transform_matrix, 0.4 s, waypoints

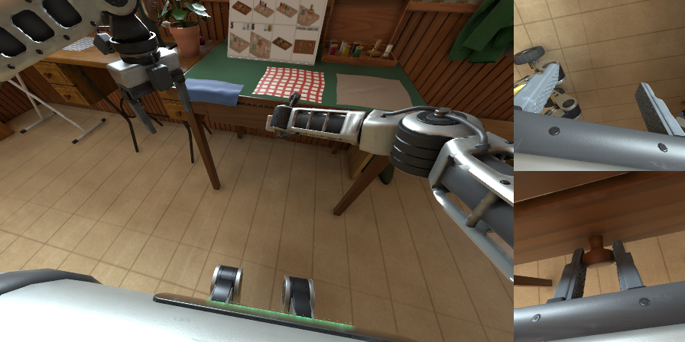R 657 -20 682, 71 -7 -70, -10 -100 0, 32. L 431 260 866, 0 0 -100, 88 -48 0, 90. Base. Head 8 52. Camera 115 10 1102, 61 9 -79, 14 -99 0
right matrix: 0.700 -0.096 0.708 0.657 -0.068 -0.995 -0.068 -0.020 0.711 0.000 -0.703 0.682; gripper: 0.032
left matrix: 0.476 0.880 0.002 0.431 0.880 -0.476 0.002 0.260 0.003 0.001 -1.000 0.866; gripper: 0.090
base: 0.000 0.000 0.000
head: 0.139 0.906

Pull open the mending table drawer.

right matrix: 0.702 -0.094 0.706 0.533 -0.067 -0.996 -0.065 -0.007 0.709 -0.001 -0.705 0.682; gripper: 0.026
left matrix: 0.476 0.880 0.003 0.430 0.880 -0.476 0.002 0.260 0.003 0.002 -1.000 0.866
head: 0.137 0.906
